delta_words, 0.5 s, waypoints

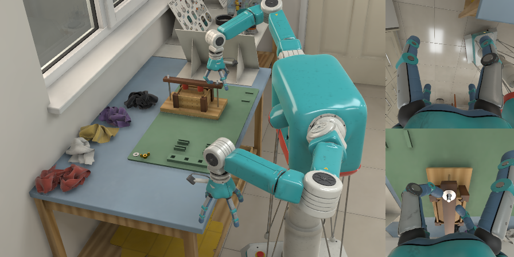R 49 1054 1893, 0 100 0, -91 0 -42, 36, tips 0 -24 111, 96 0 108, 0 25 111, -94 0 111. L 28 1007 1025, 0 100 0, -54 0 84, 126, tips 0 73 123, 73 0 123, 0 -73 123, -73 0 123. Base. Camera 1224, -3 57 82, 100 6 0

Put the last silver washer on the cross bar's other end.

R up 57 away 1 tipaway 0 open 1t500500500i500500500m500500500r499500499 L down 1 near 1 B500500500
